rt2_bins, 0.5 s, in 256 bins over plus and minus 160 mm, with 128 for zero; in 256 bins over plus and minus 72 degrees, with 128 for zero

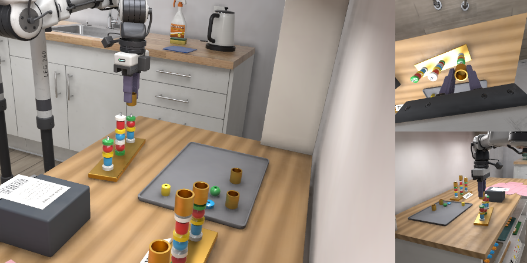R 529 128 149, 0 0 -100, -25 97 0, 27. Base. Camera 1141 -587 436, -45 81 -37, 85 52 9

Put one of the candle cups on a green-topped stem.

0 128 128 106 128 128 128 214 128 128 128
